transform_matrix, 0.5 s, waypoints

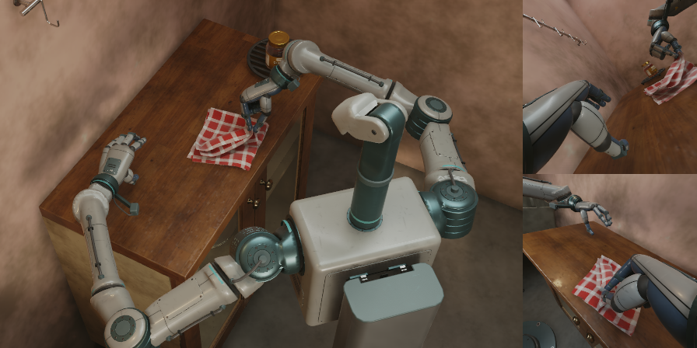R 526 92 974, -39 16 -91, 39 92 0, 0, tips 16 42 122, 17 55 121, 7 33 70, -8 29 64, -17 31 56. L 507 391 964, 57 -40 -72, -63 35 -69, 79, tips 15 -1 122, 21 -95 122, 4 -95 123, -13 -95 120, -28 -94 102. Camera -656 421 2358, 59 -18 -79, -27 -96 1
right matrix: -0.833 0.390 -0.391 0.526 0.354 0.921 0.164 0.092 0.425 -0.002 -0.905 0.974; gripper: 0.000; thumb: 0.016 0.042 0.122; index: 0.017 0.055 0.121; middle: 0.007 0.033 0.070; ring: -0.008 0.029 0.064; little: -0.017 0.031 0.056
left matrix: -0.528 -0.633 0.566 0.507 -0.847 0.352 -0.397 0.391 0.052 -0.690 -0.722 0.964; gripper: 0.079; thumb: 0.015 -0.001 0.122; index: 0.021 -0.095 0.122; middle: 0.004 -0.095 0.123; ring: -0.013 -0.095 0.120; little: -0.028 -0.094 0.102

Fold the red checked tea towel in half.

right matrix: -0.834 0.390 -0.391 0.526 0.354 0.921 0.164 0.092 0.424 -0.002 -0.906 0.974; thumb: 0.018 0.060 0.114; index: 0.020 0.037 0.114; little: -0.017 0.031 0.057
left matrix: -0.329 -0.775 0.539 0.500 -0.940 0.216 -0.264 0.369 0.088 -0.594 -0.800 0.968
